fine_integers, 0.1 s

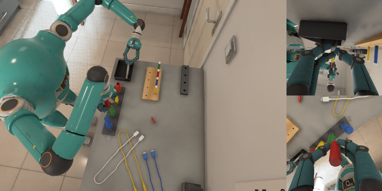R 437 -110 189, 0 0 -100, -59 -81 0, 16, tips 0 -17 145, 12 15 145, -12 17 146. L 462 245 61, -12 -88 -47, 99 -10 -6, 0, tips 0 8 145, 12 -14 146, -12 -2 144. Base. Camera 639 -433 948, -6 46 -89, 99 15 2
43742,-11007,18937,29851,-9747,0,1574,0,-1699,14459,1152,1496,14549,-1152,1673,14612,46195,24496,6054,16405,15314,-10463,0,0,777,14477,1152,-1390,14627,-1151,-190,14384,0,0,0

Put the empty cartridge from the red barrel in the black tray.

43732,-11014,18945,29852,-9746,1,84,0,-173,13839,1151,509,14158,-1152,175,14012,46119,24417,6043,16427,15342,-10451,0,0,164,14218,1152,-361,14243,-1151,36,14263,1,11,0
